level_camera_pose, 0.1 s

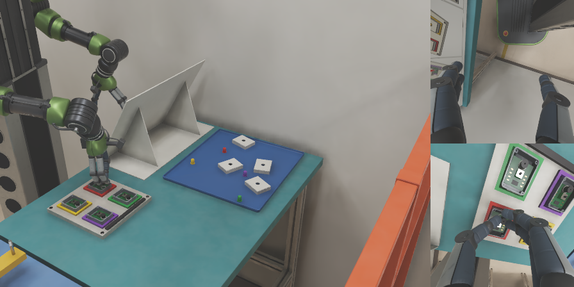R -325 780 1126, 8 99 -13, -9 -12 -99, 3, tips 0 -10 145, 12 8 146, -12 11 147. L -378 750 1516, 12 99 -4, -93 12 35, 126, tips 0 75 145, 12 -74 147, -12 -74 147. Base. Camera 1695, 0 50 86, 100 -1 0
R419695532508599487491488401003t500500500i500500500m500500500 L405688629512599496407512535126t500500500i500500500m500500500 B500500500

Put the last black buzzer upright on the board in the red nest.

R419697533507599485492486401000t500504499m500492497 L405688629511599496407512535126
